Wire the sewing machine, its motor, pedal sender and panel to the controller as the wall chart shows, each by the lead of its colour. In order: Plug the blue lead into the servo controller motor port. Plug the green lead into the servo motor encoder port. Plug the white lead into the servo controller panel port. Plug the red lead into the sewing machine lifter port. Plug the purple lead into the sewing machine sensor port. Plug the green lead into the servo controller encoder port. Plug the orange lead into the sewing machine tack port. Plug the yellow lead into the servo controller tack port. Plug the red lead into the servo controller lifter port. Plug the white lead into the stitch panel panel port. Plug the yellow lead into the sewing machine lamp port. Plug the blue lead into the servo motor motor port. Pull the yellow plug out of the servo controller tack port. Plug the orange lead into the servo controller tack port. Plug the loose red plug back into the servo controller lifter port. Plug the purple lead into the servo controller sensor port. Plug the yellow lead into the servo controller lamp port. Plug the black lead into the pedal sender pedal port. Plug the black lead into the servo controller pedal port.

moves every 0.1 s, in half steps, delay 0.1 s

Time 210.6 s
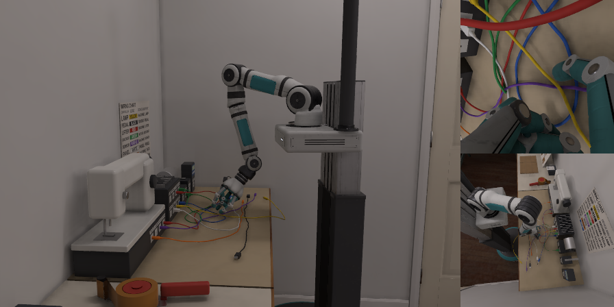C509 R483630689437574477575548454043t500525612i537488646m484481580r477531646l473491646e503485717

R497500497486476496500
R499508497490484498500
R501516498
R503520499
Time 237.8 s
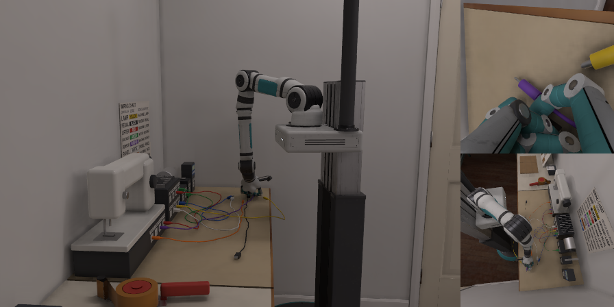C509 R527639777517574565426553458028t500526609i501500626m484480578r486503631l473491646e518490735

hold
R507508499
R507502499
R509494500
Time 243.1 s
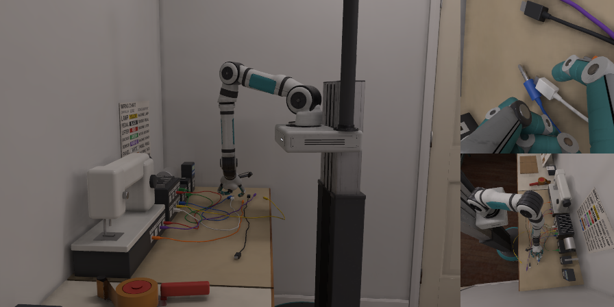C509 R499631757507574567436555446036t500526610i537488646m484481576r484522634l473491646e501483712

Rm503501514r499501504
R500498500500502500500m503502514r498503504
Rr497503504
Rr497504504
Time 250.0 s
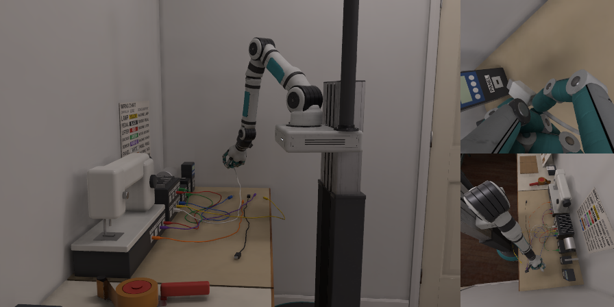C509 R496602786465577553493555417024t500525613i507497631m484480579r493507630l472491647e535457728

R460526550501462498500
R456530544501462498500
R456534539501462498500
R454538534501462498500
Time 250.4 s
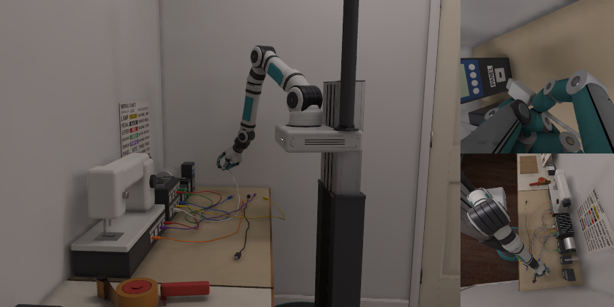C509 R487608796453577542517555418024t500525612i507497630m484480580r493507630l472491647e536467736

R452540533501462498500
R447544529503462499500
R445550526503462499500
R443550518503464499500
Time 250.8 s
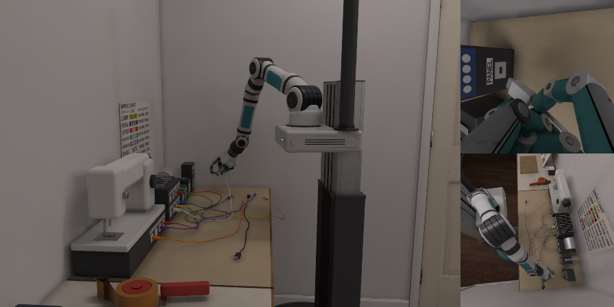C509 R476618803445578529539555426024t500525613i507497630m484480579r493507630l472491647e533482742

R447546516503468499500
R452540509501474498500
R458534505500480500500
R468524503502486501500
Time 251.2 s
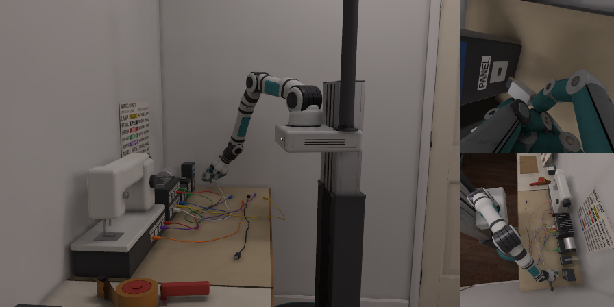C509 R464628806441579517555555437024t500525612i507497630m484480580r493507630l472491647e530497744

R478516501
R489506500
hold
R500496500
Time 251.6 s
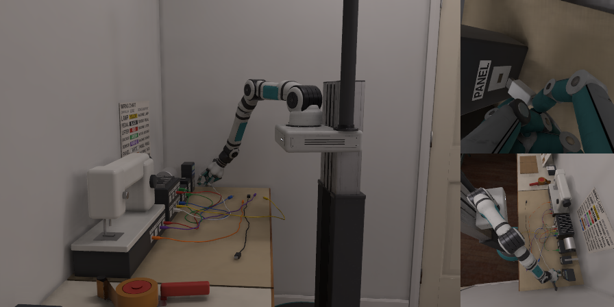C509 R460632807440579514558555440024t500525613i507497630m484480580r493507630l472491647e529501744

hold
hold
hold
hold
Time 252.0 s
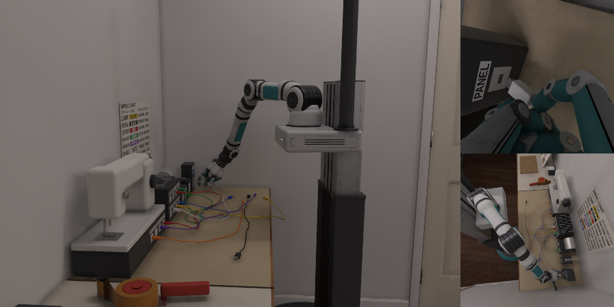C509 R460631807440578515558555440024t500525612i507497630m484480580r493507630l472491647e529501744

R503496497
hold
hold
R501496498
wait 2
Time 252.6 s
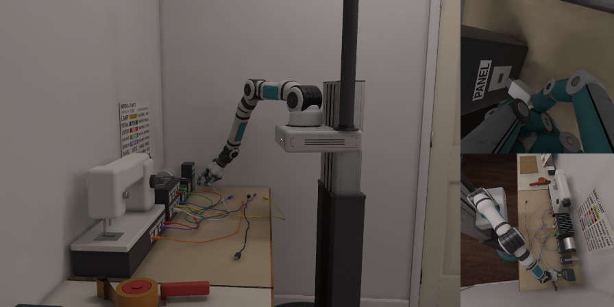C509 R460631807440578515557555440024t500525613i507497630m484480580r493507630l472491647e529500744

R496498498500494496500
R490500498497488492500
R488500497498486490500
R490500498499486488500
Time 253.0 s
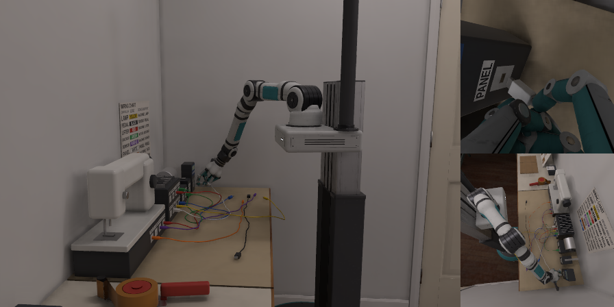C509 R458632806442581510563552442024t500525613i507497630m484480580r493507630l472491647e528502744

R490498498
R492498499
R492496499
R492496499
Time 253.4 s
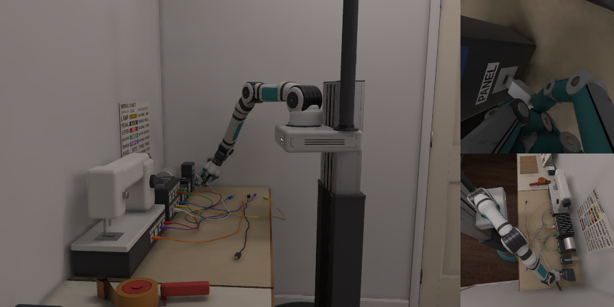C509 R456632806445583507568549445024t500525613i507497630m484480580r493507630l472491647e526504743

R491494500
R491494500
R489494500
R490494498
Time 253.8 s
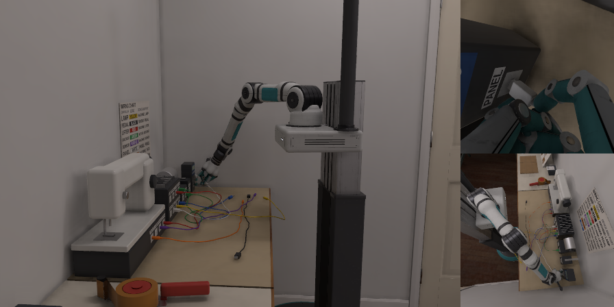C509 R455631807445583507568549445024t500525613i508498631m484480580r494509630l472491647e526504743

R492496499
Rm504503513
R495498498
hold
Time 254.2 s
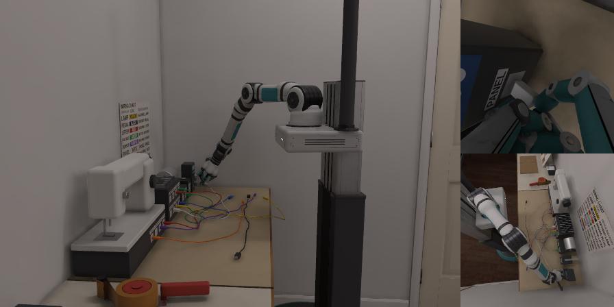C509 R454631807445583507568549445024t500525613i508498631m484481580r495509630l472491647e526505743

R495498498501498503500
R493500497500496515500
R488500497498494528500
R486500498498492534500
R482496501500490535500
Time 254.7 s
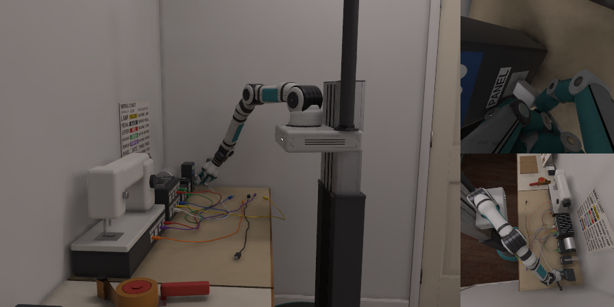C509 R453631806435576505563557447024t500525612i510499631m484481580r495510630l472491647e528509745

R482494501500492529500
R485494500500494520500
R487490501501498512500l501501500
Ri492498496
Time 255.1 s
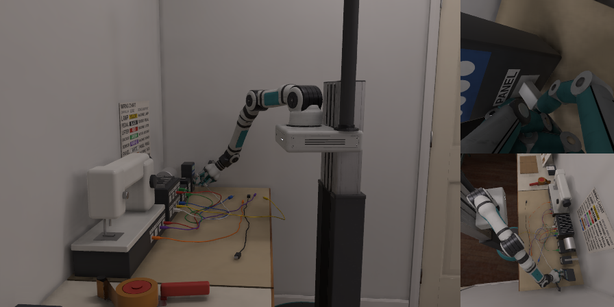C509 R451631807423564501555567449025t500525613i510501630m484481580r494511630l472492646e531514746

R487494499
R486498498
hold
R487496499
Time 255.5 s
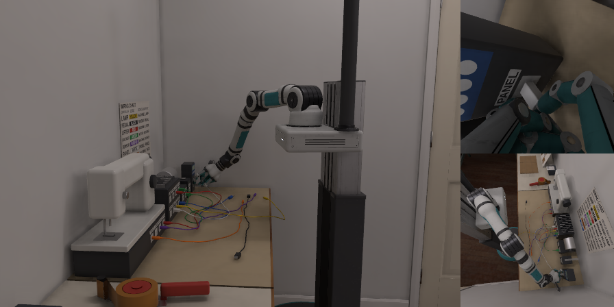C509 R451631807422563502554567449025t500525613i510501630m485481580r494511630l473492646e531514746

R496498498
R503500497
R508502497
R508502497
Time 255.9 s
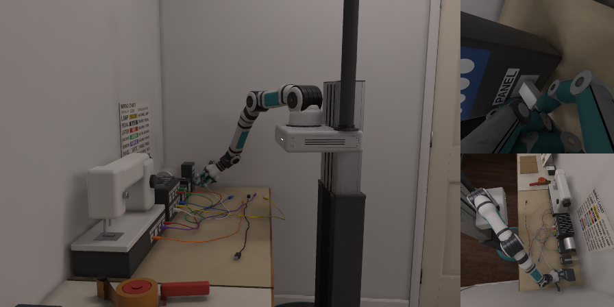C509 R452631806422563502554568450024t500525613i509499630m484481580r493509630l473492646e531514747

hold
Ri493502495r505497496
hold
hold
R507496499m501500503
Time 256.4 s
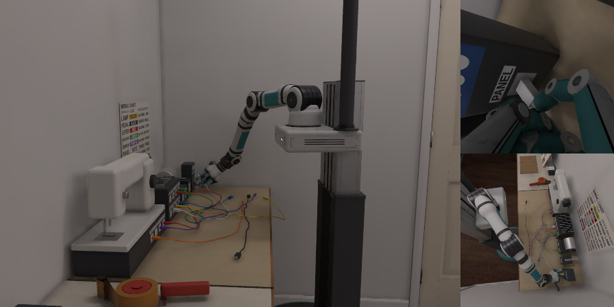C509 R452632806422563502554568450023t500525613i508497631m485481581r493507630l473492646e532515747

R510496498i496502497r503498498
R510498498
R510498498m501500503
Rm501500503
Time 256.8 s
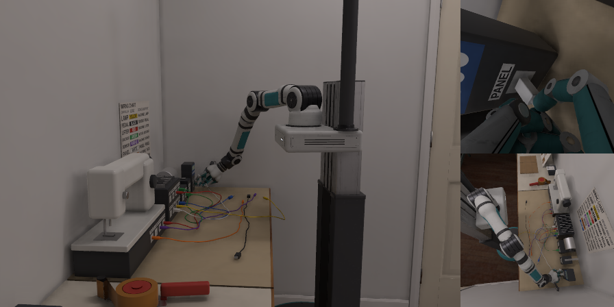C509 R454632806422563502554568450023t500525612i507497631m485481578r493507630l473492646e532514747

R505498498
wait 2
Ri501500500m501500503r499501500
hold
Ri502500502r500503502
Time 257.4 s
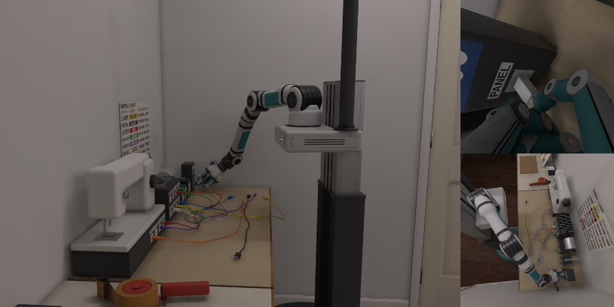C509 R454632806422563502554568450023t500525612i508497631m485482578r493507631l473492646e532514747

Ri502500502r500503502
Ri502499502
Ri502499502r499502502
Ri502499502r499502502
Ri502500502m501500503r499502502
Ri503500502r499502502
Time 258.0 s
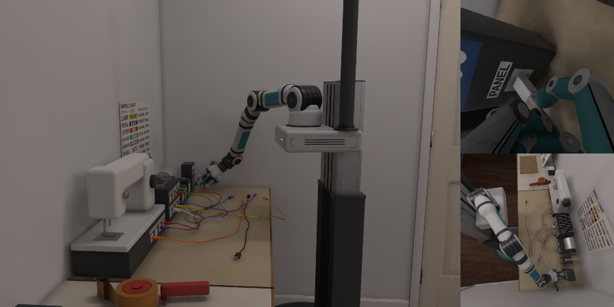C509 R454632806422563502554568450026t500525612i511496634m485482577r492511634l473492646e532514747

Ri503499502m501500503r499502502
Rr499502502
Ri502499502r499502502
R505496498i502499501
R515486496500504500500i502499501r499502501
R526472490500510500500i502499501m500500502r499502501
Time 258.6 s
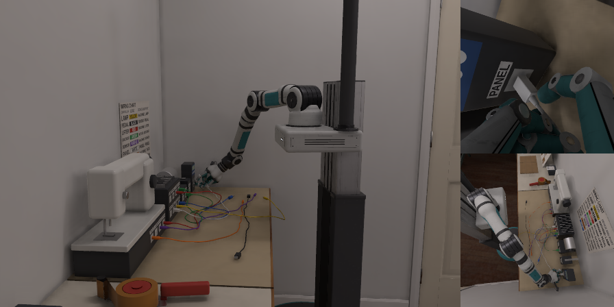C509 R454632806422563502554568450028t500526611i514495637m485482577r490513636l473492646e532514747

R539464480498518499500i502500501
R548466471499526497500i502500501r499502501
R553470460499532497500i502500501m500500502r498502501
R552474453499536497500i502499501
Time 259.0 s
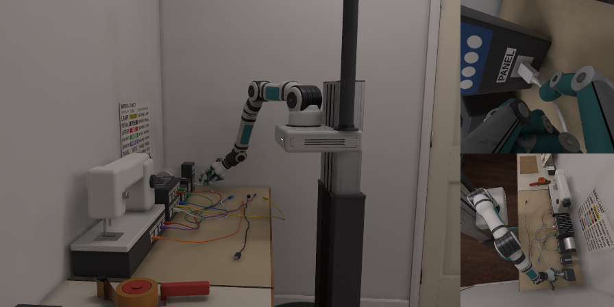C509 R463625802424564514546567441029t500526611i517495638m485482576r489516637l473492646e534496746

R550478452497538497500i502499501
R546480455497538497500i502499501r499502501
R546482457496538498500i502499501r499502501
R546484457496538498500i502499501r499502501
